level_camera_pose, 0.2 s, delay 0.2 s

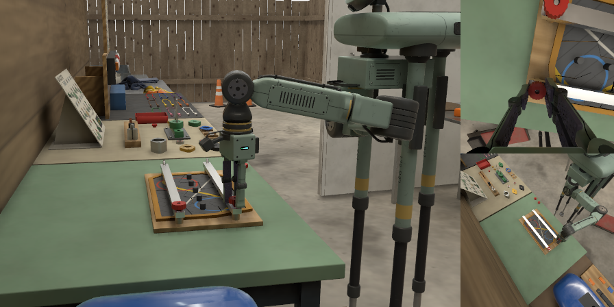R 15 364 1146, 0 100 0, -38 0 93, 29. Base. Camera 428, 0 22 97, 100 0 0
R504591537500600500462500593029 B500500500

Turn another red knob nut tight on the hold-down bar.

R503591537500600500411500546041
